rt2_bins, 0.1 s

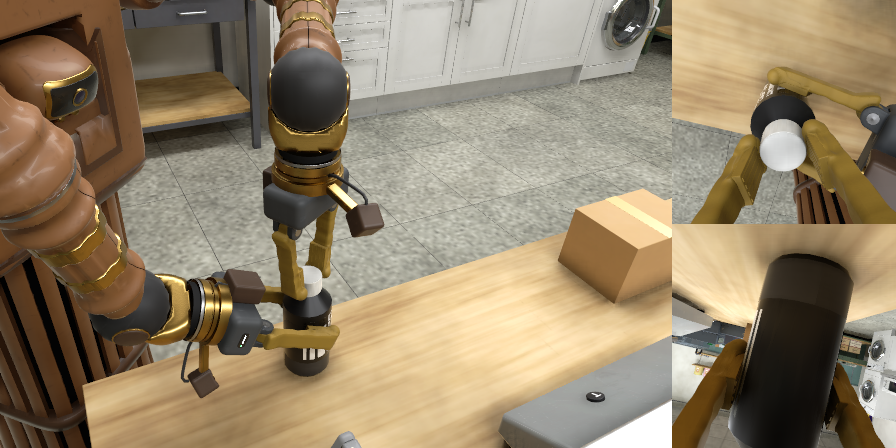R 500 -66 70, 65 63 -42, -69 72 0, 52. L 493 -69 138, 0 0 -100, -26 -97 0, 29. Camera 653 -502 521, -23 79 -57, 95 31 4

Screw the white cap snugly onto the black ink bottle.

0 128 128 128 128 128 128 38 128 128 128 128 128 128 117
